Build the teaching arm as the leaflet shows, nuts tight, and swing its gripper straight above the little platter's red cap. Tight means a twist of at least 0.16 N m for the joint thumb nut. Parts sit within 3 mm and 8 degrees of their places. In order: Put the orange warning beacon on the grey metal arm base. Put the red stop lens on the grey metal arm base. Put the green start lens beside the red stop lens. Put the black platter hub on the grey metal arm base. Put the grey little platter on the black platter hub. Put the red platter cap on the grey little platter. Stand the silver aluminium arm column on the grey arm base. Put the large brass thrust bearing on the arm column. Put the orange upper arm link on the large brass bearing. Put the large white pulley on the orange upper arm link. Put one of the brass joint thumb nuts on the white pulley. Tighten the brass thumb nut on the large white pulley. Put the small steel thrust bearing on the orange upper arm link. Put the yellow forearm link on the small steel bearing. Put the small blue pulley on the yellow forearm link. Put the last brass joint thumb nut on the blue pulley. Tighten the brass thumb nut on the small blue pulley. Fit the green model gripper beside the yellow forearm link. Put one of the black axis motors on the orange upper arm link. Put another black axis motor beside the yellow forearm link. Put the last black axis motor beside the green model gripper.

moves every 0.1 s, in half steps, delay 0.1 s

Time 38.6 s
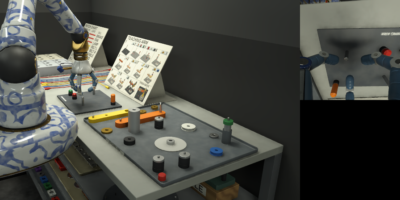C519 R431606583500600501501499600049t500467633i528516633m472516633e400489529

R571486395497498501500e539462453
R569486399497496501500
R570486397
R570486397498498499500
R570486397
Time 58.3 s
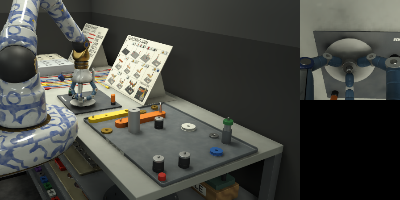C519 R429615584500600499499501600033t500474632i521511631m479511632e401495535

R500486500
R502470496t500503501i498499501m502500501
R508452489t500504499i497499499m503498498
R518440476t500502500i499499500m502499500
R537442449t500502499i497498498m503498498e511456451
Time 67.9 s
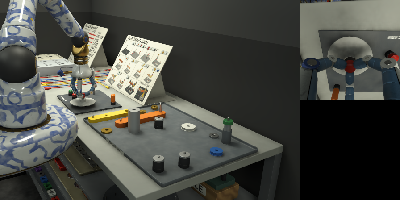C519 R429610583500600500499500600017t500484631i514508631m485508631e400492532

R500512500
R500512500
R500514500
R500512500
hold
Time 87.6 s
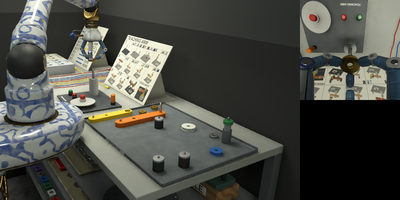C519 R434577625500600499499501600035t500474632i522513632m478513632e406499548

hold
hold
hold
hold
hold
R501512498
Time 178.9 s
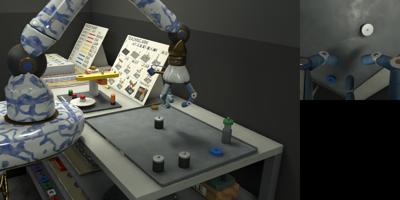C519 R527594514499600501566500575049t500467634i528516633m472516633e462485500

R586528417501440498500
R586532417499438497500
R583538422499440497500
R569546435499446497500
R554552452499456497500
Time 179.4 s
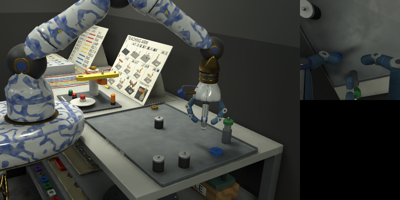C519 R550603492498600501515500599049t500467634i528516633m472516633e480501487

R530544473499472497500
R514534492
R504520497
R502506501
hold
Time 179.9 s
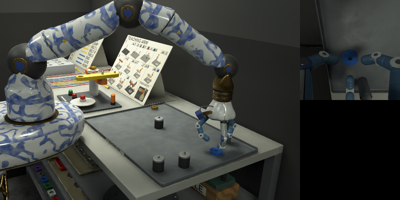C519 R558613484499600500492499600049t500467634i528516633m472516633e487512481

hold
R499512502
R499524502
R500530500
R500530500
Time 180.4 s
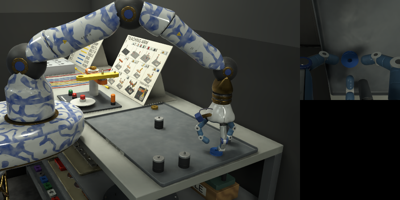C519 R558616484499600500493500600049t500467634i528516633m472516633e487513482

R500524500
R500516500t500503499i497498500m503498500
R500508500t500508499i493496500m507496500
R500506500t500502500i498499500m502499500
Rt500501499i497498498m503498498
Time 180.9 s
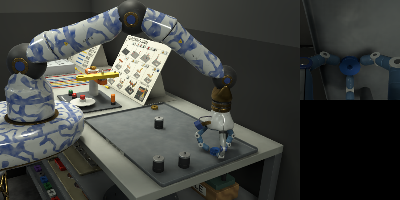C519 R558621484499600500493500600046t500469633i527515633m473516633e489516482

Rt500507497i491495495m509495495
Rt500510495i487493493m513493493
Rt500509496
R500496500
R500484500i489494495m510494495
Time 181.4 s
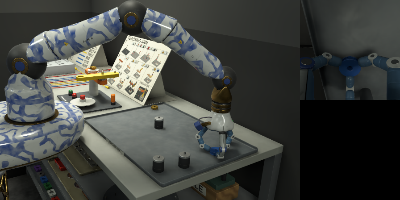C519 R558622484500600500493500600036t500474632i522513631m478513632e489517482

R500468500500498500500
R497444501e485468508
R492426507500496500500
R474414527500494500500
R455408546500494500500
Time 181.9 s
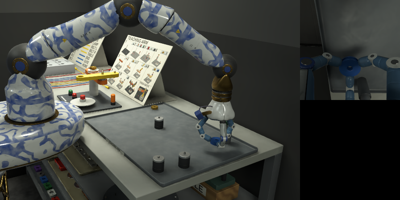C519 R557613484500600500492500600036t500474632i522513632m477513632e485510483

R434424567499494502500
R423448579501492503500
R416466587501492503500
R414476587499492502500
R413482589499492502500
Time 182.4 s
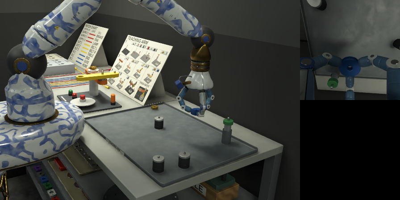C519 R540593503500600500485500599036t500474632i522513632m477513632e470490490

R412484591501492503500
R412484591501494503500
R410484590501494503500
R411484588501492503500
R412482591501492503500
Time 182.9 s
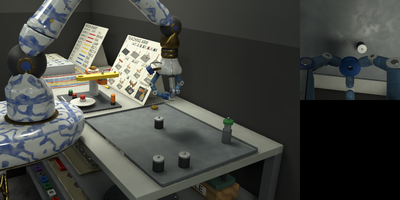C519 R516589527500600500478500598036t500474632i522513632m477513632e455480498

R413482589499492502500
R412484591500492500500
R413482589502494501500
R411482588501492503500i490493494m511495495
R413482589501492503500
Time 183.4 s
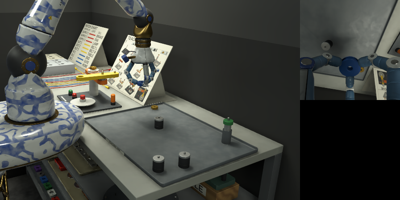C519 R495585549500600500472500596036t500474632i522513632m477513632e444476505

R412484591502492501500
R413484589500494500500
R412484586499492502500
R414484587502492501500
R415486586502492501500
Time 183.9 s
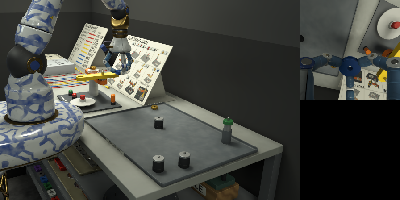C519 R469580575500600499465501594036t500474632i523513632m478513632e437476513

R425492575
R439496562502496501500
R459502542
R475508525502498501500
R489506512
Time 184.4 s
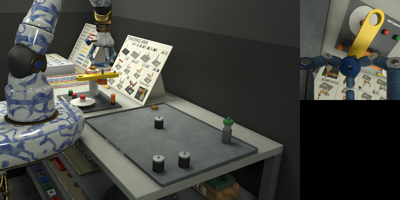C519 R451578594500600499461501592036t500474632i523513632m478513632e434480523

hold
hold
hold
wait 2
R501500498
hold
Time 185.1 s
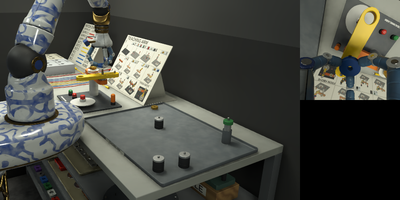C519 R449579595499600500460500592036t500474632i523513632m478513632e434480524

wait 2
R501502498499500502500
R501506498498500504500
R500510500498500504500i489494494m510494495
R499510502
R499510502
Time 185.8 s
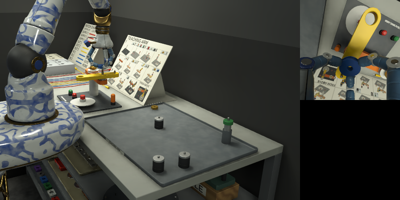C519 R450580595498600499460500592036t500474632i523513632m478513632e435481525

R500510500
R501512498
R500512500
R500510500
R500510500
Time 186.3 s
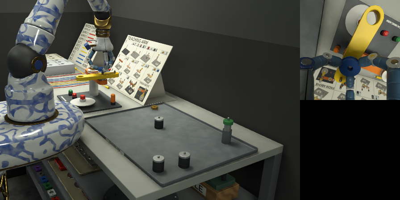C519 R450583595497600499460500592036t500474632i522513632m478513632e436482526

R500510500
R500510500
R500510500
R500510500
R500508500
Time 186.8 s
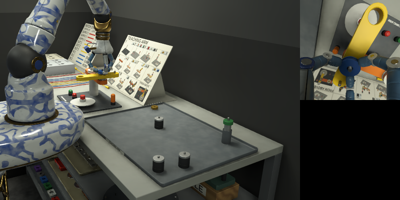C519 R449586595497600499460500592036t500474632i522513632m478513632e436483527

hold
hold
R501498498t500507497i491494495m508495496
R501496498t500503499i496497499m504498499
R500496500t500499500i500500501m500500501
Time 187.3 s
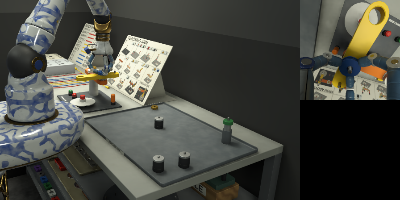C519 R449587595497600499460500592036t500474632i522513632m478513632e437483527

Ri501500500m499500500
Rt500498499i501501499m499501499
Rt500498500i501501499m498501499
Rt500496500i503502500m496502500
Rt500496502i504502502m496502502
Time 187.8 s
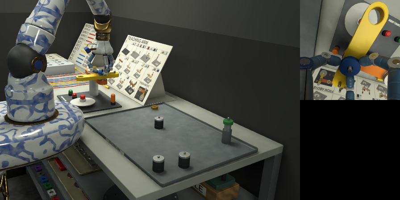C519 R449587595497600499460500592041t500471632i524514632m476514632e437483527

Ri504502502
R500496500
R500484500t500499501m499501501
R504472497t500503499i498499499m502499499
R522460494t500502498m501499499
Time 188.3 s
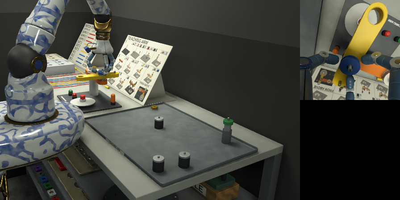C519 R449585595497600499460500592050t500467634i529517634m472516634e436483526

R544456490500498500500t500504498i495497498m505497498
R575470484500494500500t500502499i498499499m502499499
R603490478500492500500t500502499i496498498m504498498
R617508477500492500500t500498500i500499500m499500500
R615518476500494500500t500500501i498499499m502499499
